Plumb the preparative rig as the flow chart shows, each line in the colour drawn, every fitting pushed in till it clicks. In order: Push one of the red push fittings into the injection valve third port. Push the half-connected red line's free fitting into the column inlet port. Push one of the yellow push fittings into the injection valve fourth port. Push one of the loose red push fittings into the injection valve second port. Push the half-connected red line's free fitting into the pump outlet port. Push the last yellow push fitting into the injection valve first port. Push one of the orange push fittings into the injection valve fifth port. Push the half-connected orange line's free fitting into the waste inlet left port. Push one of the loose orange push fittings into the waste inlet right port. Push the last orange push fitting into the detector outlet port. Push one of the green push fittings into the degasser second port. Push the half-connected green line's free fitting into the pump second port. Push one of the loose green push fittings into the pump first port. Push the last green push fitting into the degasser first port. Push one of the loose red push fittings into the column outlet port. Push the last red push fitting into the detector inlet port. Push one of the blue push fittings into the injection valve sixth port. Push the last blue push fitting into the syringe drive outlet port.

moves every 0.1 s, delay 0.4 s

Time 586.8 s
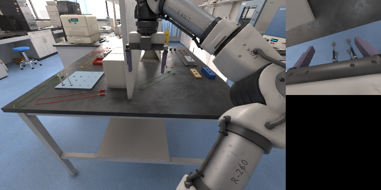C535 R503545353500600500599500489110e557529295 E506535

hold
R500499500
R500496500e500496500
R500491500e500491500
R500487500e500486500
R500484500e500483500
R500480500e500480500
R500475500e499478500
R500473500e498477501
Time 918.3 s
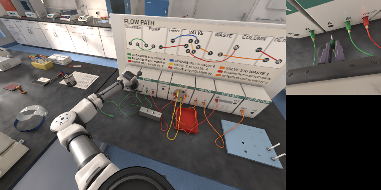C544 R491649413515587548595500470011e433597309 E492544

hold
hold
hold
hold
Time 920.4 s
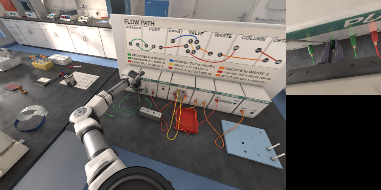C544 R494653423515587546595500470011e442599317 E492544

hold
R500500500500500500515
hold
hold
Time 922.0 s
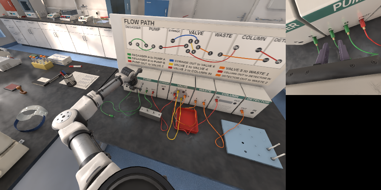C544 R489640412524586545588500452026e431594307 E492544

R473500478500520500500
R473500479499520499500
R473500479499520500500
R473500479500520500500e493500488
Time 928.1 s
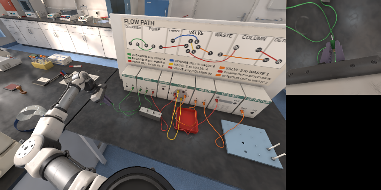C544 R448639378550587503507500400011e417597285 E492544

R507504525501480500500
R508505524501480500500
R509505524500480500500
R508505525500480500500e504497508
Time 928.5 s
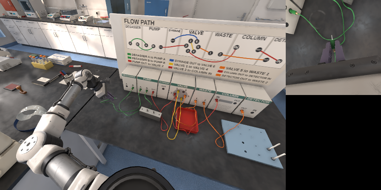C544 R451639388547587516534499406011e419597288 E492544

R507504525500480500500
R508504524501481500500
R508505524501481500500
R508505525500480500500
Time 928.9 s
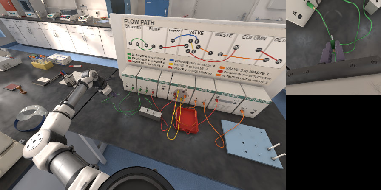C544 R454641398541587529559499419011e420597291 E492544

R508505525500480501500
R509505525500480501500e510493516
R508505524500480500500e511493517
R508506524500481500500e513495518
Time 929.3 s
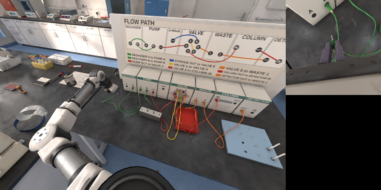C544 R457643407533586538577500436011e422597294 E492544

R508512523500486500500e515501518
R508516521501492500500e515504517
R505517516
R503514511
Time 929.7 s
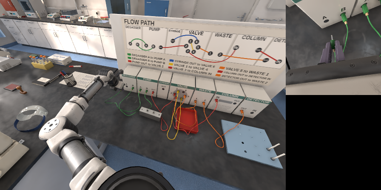C544 R460645417520587545592500460011e426595301 E492544

R502508506500499500500
hold
hold
hold
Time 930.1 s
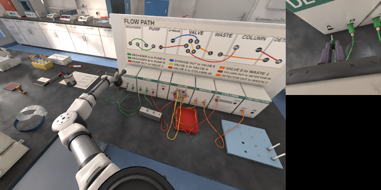C544 R463652425516586548595500469011e433597309 E492544

R500500503
R502500507
R503500508
R502500507
R502499507
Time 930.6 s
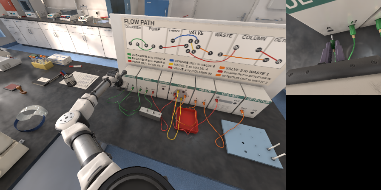C544 R463652426515586548595500470011e434597310 E492544

R502499508
R503500508
R503499509
R503499510
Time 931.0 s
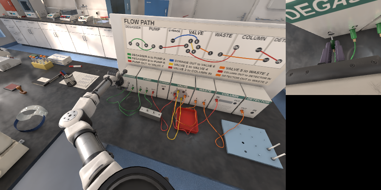C544 R464652429515587548595500470011e437597313 E492544

R503499511
hold
hold
R500500503
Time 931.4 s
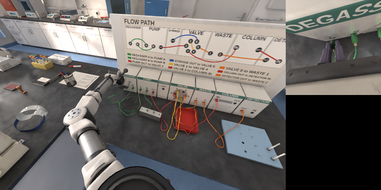C544 R465653431515587547595499470011e440597316 E492544

R499500501
R499500500502500500500
hold
hold
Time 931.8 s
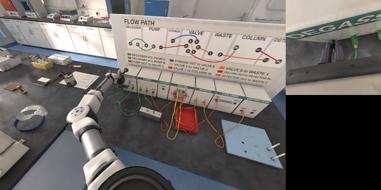C544 R465653432515587546595499470011e441597316 E492544

R500499500500500500515
hold
hold
hold
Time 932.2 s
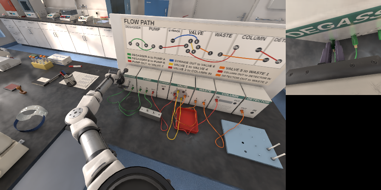C544 R465653432515587547595500470011e440597315 E492544

hold
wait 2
Re502507500
Re504515499
Re506520499
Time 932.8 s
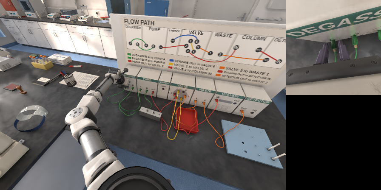C544 R465652432515587548595500470026e440597315 E492544

R500501501e507520499
R499497498e505518498
R498489493e499512495
R496479486501500500500e488504488
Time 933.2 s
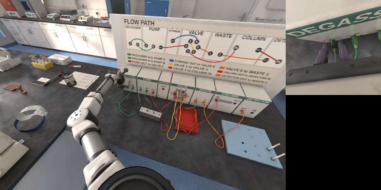C544 R465652432515587547595500470026e441602315 E492544

R493471477502499500500e478500480
R489470468502498499500e472501471
R485474460503497499500e469506463
R481479455504497499500e469511456
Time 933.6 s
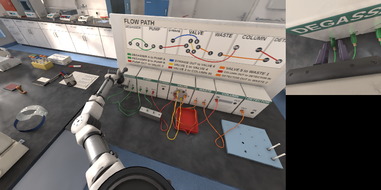C544 R464648429515586548595500470026e440607312 E492544

R479482453505496498500e472514452
R478482452505496498500e476513451
R478483452504496498500e480512451
R478483452504497499500
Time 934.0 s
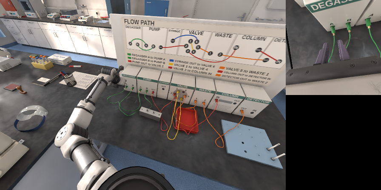C544 R458637414514584553597501474026e428609298 E492544

R478484453504497499500
R477485453504496499500
R477485453504496498500e493511450
R477485452505496498500e496510449
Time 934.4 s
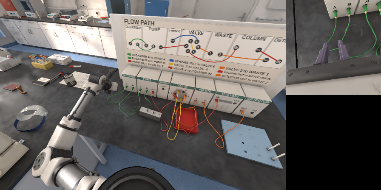C544 R449630394512580559598501479026e420614278 E492544

R478484452505497499500
R478483451504497499500
R478483452504496499500
R478483452505496499500
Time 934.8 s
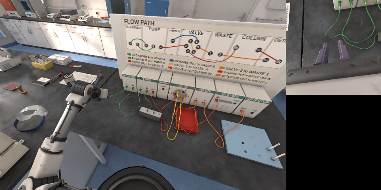C544 R440623375509575565599500485026e417619257 E492544

R478484452505496499500e512510454
R479484454504497499500e512507457
R481486458504497499500e513505463
R483488464503498500500
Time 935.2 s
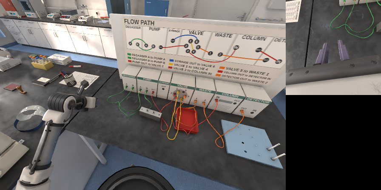C544 R431616355506570571600500491026e420624238 E492544

R485490470503498500500
R490493479
R495497489
hold
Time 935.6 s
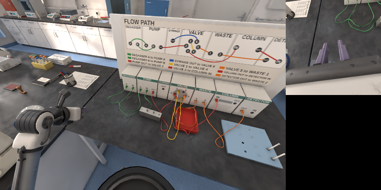C544 R423610338503566575600500496026e426627222 E492544

hold
R500500501500499500500
hold
hold
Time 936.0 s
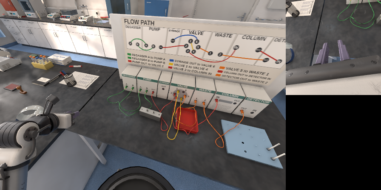C544 R420608332502564577600500496026e428628218 E492544

B499499501
B496498504
B492497508
B486495513
B481492518
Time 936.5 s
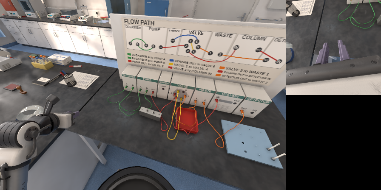C544 R420608332502564577600500497026e428628218 E492544

B476490523
B472488528
B467486532
B463483536
